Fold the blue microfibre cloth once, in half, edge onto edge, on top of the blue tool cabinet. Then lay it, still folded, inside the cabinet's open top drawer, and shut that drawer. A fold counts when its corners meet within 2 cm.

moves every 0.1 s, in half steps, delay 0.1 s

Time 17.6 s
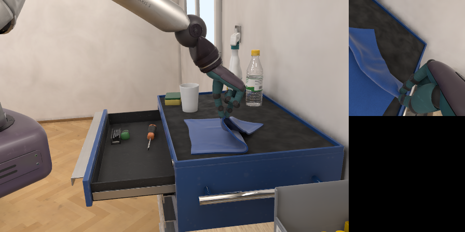C518 R532568457488599499599512512000t516539625i520554626m506545563r490543556l478542551e440464434

R450558491
R464548493500500502500
R478532494
R488518496
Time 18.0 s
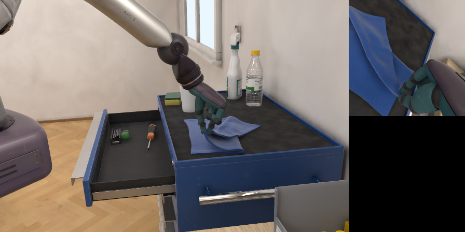C518 R522578456487599498598513511000t516539625i520553626m506545563r490543556l478542551e437465435

R496506496
hold
hold
R490510494
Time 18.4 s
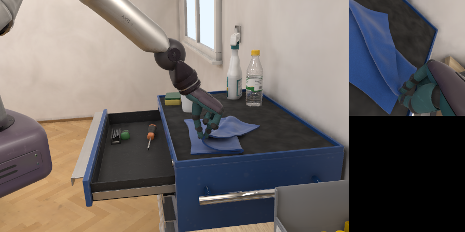C518 R520581456486599498598514512000t516539625i520553626m506545563r490543556l478542551e437466435

R480520492
R476528490
R480530492
R488528494
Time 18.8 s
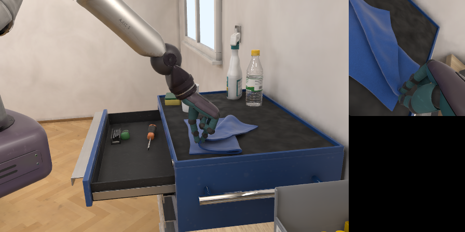C518 R517584455486599498598514512000t516539625i520553626m506545563r490543556l478542551e437466436

R492524496
R496516496
hold
hold
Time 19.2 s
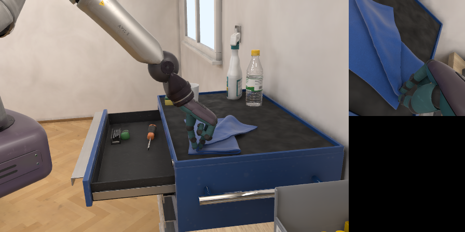C518 R516588454486599498598514512000t516539625i520553626m506545563r490543556l478542551e438468437

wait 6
R496500496t500514495i499485494m500500501r500500501l500500501
R492500496t499503498i498496498m500499505r500498503l501499503
R484498496t499491499i497510499m500501507r500499505l501498507
R478498496t500487500i497514499m500499509r500499505l500498505
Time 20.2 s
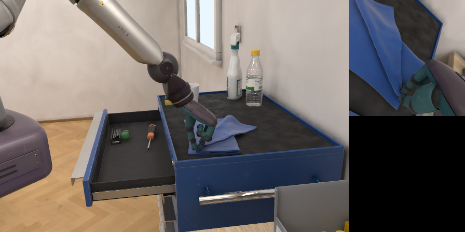C518 R515588454486599498598514512000t515539625i517554626m506544565r490542557l478541552e438468437

R474498494t500486500i497515499m500499507
R474498494t500492500i498509500r500500502l500500502
R474496494t501498500i500503500r500500502
R474490496r500500502l501500502
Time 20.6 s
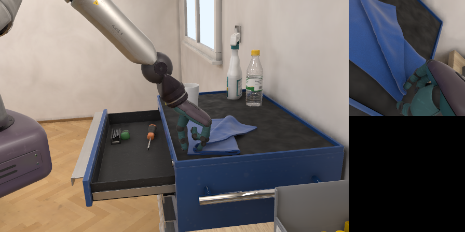C518 R511588454486599498598514512016t515525624i515569625m507543574r490541562l478539557e435466436

R478476496t500501500i500499500r500500502
R486464498
R508452510504508498500r500499501
R534448525508516496500r500499501
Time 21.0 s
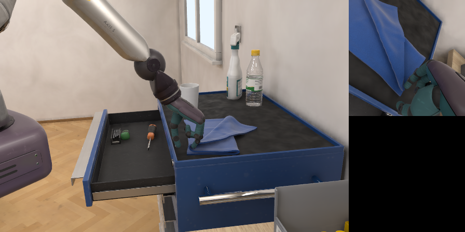C518 R508585453486599498598514512015t515525624i515569625m507543574r490541565l479539559e431464435

R557454539512524494500
R571466549516530492500r500500501e488552530
R579482555520534490500e493572538
R581492559520538488500e499586542
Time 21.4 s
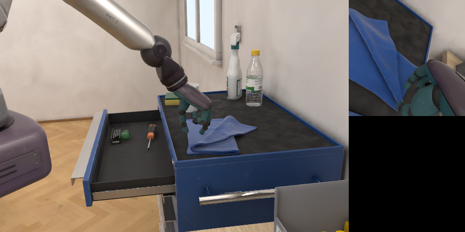C518 R517577461490599507599510498015t515526624i515569625m507543574r490540566l479539559e426470439

R581498559522540488500e505594540
R583500559522540488500
R583502557522540488500
R583502559522540488500
